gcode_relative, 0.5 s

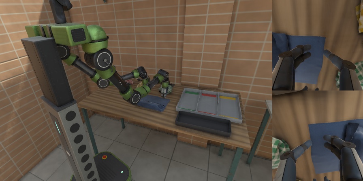R 676 -270 55, -4 -1 -100, -97 -22 4, 31, tips 0 -24 145, 12 24 146, -12 24 147. L 640 -78 53, -3 -2 -100, 97 23 -3, 32, tips 0 24 145, 12 -25 146, -12 -25 146. Base. Camera -375 -928 771, 63 62 -47, 66 -74 -8

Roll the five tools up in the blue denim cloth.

T1 G91 G1 X-0.6 Y0.0 Z-8.3 A0.0 B0.0 C0.0 S15.8
T1 M100 (thumb) 0.0 4.4 -0.5
T1 M100 (index) 0.0 -4.5 -0.8
T1 M100 (middle) 0.0 -4.7 -0.8
T2 G91 G1 X0.7 Y-0.4 Z-8.6 A0.0 B0.0 C0.0 S14.4
T2 M100 (thumb) 0.0 -4.2 -0.6
T2 M100 (index) 0.0 3.2 -0.4
T2 M100 (middle) 0.0 2.7 -0.4
